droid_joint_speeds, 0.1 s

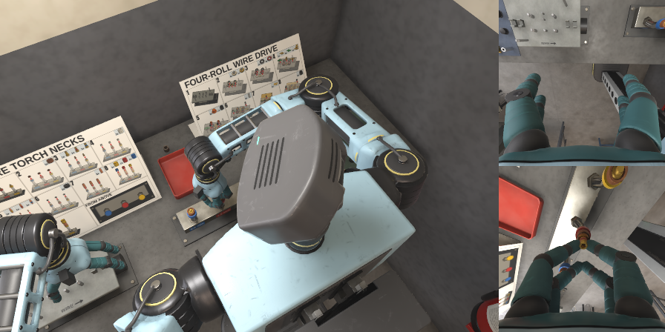R joints 79 9 -93 103 -101 88 68, 348 55 159, 0 0 -100, -90 -44 0, 3, tips 19 -8 131, 19 12 131, -19 5 130, -19 -5 130. L joints 63 125 -43 142 -62 92 -66, 245 375 332, 0 0 -100, 0 -100 0, 112, tips 19 66 131, 19 -66 131, -19 -66 131, -19 66 131. Torso joints 784. Base. Camera -88 165 1079, 45 -23 -86, -49 -87 -2

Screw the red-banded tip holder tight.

[-0.05, -0.02, 0.05, -0.06, -0.07, 0.05, 1.08, 1.00, 0.000, 0.000, 0.000, 0.000, 0.000, 0.000, 0.000, 0.000, 0.000, 0.000, 0.000, 0.000, 0.01, 0.01, 0.00, 0.01, 0.01, 0.00, -0.01, 0.00, 0.000, 0.000, 0.000, 0.000, 0.000, 0.000, 0.000, 0.000, 0.000, 0.000, 0.000, 0.000, 0.000, 0.000, 0.000, 0.00]
